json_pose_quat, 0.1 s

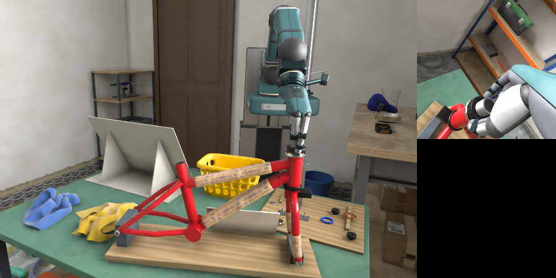R 795 -47 1047, 0 0 -100, 100 -9 0, 29, tips 16 16 124, 15 76 125, 6 44 71. Base. Camera 1470 -212 1234, -97 -6 -26, -6 100 2
{"arm": {"position": [0.795, -0.047, 1.047], "rotation": [0.002, -0.737, -0.676, 0.001], "gripper": 0.029, "thumb": [0.016, 0.016, 0.124], "index": [0.015, 0.076, 0.125], "middle": [0.006, 0.044, 0.071]}, "base": [0.000, 0.000, 0.000]}

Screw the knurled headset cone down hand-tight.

{"arm": {"position": [0.794, -0.048, 1.047], "gripper": 0.023, "thumb": [-0.005, 0.022, 0.124], "index": [0.034, 0.070, 0.125], "middle": [0.006, 0.045, 0.070]}}
